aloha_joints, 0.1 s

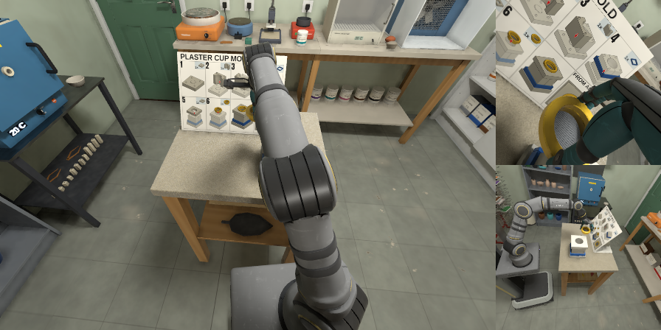R joints -45 25 -47 73 8 56 18, 580 77 195, -4 1 -100, 97 -25 -4, 74, tips 12 -4 105, 18 83 106, 3 83 105. Torso joints 491. Base. Head -5 49. Camera 17 153 580, 65 -5 -76, -8 -100 0
[-0.782, 0.441, -0.820, 1.272, 0.137, 0.981, 0.315, 0.92, 0.012, -0.004, 0.105, 0.018, 0.083, 0.106, 0.003, 0.083, 0.105, 0.491, 0.000, 0.000, 0.000, -0.081, 0.860]

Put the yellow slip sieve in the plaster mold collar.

[-0.814, 0.268, -0.859, 1.446, 0.057, 1.009, 0.253, 0.73, 0.012, 0.016, 0.106, 0.017, 0.073, 0.108, 0.003, 0.075, 0.105, 0.491, 0.000, 0.000, 0.000, -0.083, 0.860]
